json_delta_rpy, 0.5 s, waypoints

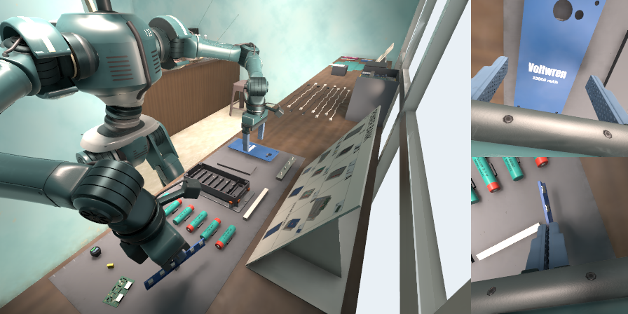R 533 -302 79, 6 31 -95, 98 -21 0, 2. L 424 216 43, 0 0 -100, -4 -100 0, 100. Base. Camera 754 -465 462, -43 72 -54, 85 52 2

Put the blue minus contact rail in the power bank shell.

{"right": {"position": {"x": -49.1, "y": 130.4, "z": 5.6}, "rotation": {"roll": -3.6, "pitch": 0.6, "yaw": -33.9}, "grip": 0.00}, "left": {"position": {"x": 0.1, "y": -0.1, "z": 0.3}}, "base": {"forward": -0.2, "left": -0.1, "turn_left": 0.0}}
